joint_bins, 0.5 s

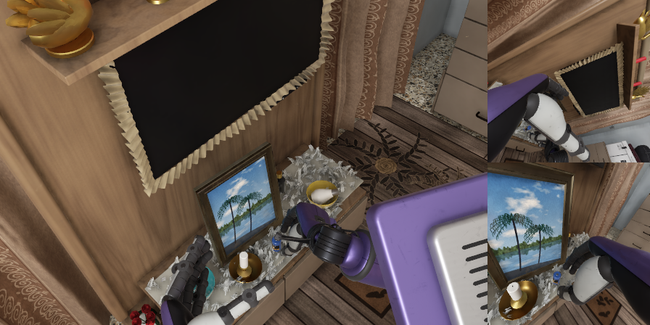R joints 31 11 -32 117 -21 -103 90, 775 -219 127, 33 21 -92, 54 -84 0, 54, tips 26 41 218, 42 122 219, 11 122 220, -17 70 116, -37 68 104. L joints 27 39 -10 143 55 -42 109, 637 122 588, 9 -98 16, -97 -6 22, 168, tips 26 19 216, 37 -182 218, 7 -183 219, -22 -184 213, -49 -181 180. Torso joints 179. Camera 229 394 1494, 50 -42 -76, -70 -71 -7

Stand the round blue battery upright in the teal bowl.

128 128 128 128 128 128 128 83 128 128 128 128 128 128 128 128 128 128 128 128 128 128 128 130 128 129 129 128 125 130 255 128 128 128 128 128 128 128 128 128 128 128 128 128 128 128 128
